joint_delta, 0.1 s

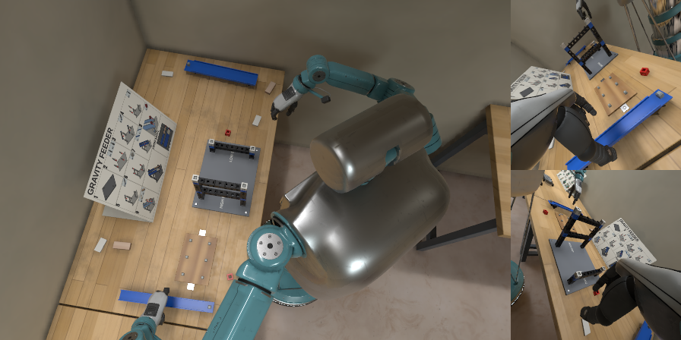R joints 39 43 -42 112 73 -73 -27, 411 -140 210, 0 0 -100, 25 97 0, 21, tips 15 22 125, 15 73 125, 6 43 74. L joints 92 120 -134 92 142 -45 -110, 134 545 112, -2 0 -100, -73 68 1, 46, tips 15 -5 124, 15 -89 126, 6 -43 74. Torso joints 383. Base. Camera 4 355 1282, 26 -25 -93, -61 -79 5

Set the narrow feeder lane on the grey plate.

R501499499500499499501501t500500500i500500500m500500500 L501501499499500500499499t500500500i500500500m500500500 B500500488
